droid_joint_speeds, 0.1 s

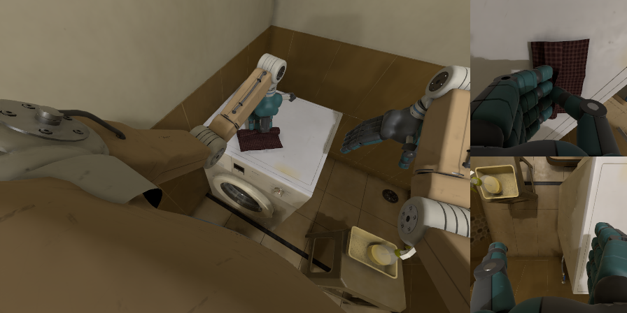R joints 50 11 67 14 -114 -79, 639 -214 987, 0 0 -100, 1 100 0, 156, tips 0 -96 181, 43 93 184, 14 93 184, -14 93 184, -43 93 184. L joints 38 8 76 11 -112 48, 595 215 920, 1 0 -100, -79 -61 -1, 0, tips 0 15 178, 43 -4 183, 14 -4 183, -14 -4 183, -43 -4 182. Torso joints 607. Camera 83 37 1492, 46 28 -84, 52 -85 0

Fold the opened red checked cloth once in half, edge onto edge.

[0.00, 0.00, 0.00, 0.00, 0.00, 0.00, 0.00, 0.000, 0.000, 0.000, 0.000, 0.000, 0.000, 0.000, 0.000, 0.000, 0.000, 0.000, 0.000, 0.000, 0.000, 0.000, -0.15, -0.15, 0.18, -0.15, -0.03, 0.01, 1.00, 0.000, 0.000, 0.000, 0.000, 0.000, 0.000, 0.000, 0.000, 0.000, 0.000, 0.000, 0.000, 0.000, 0.000, 0.000, 0.000]
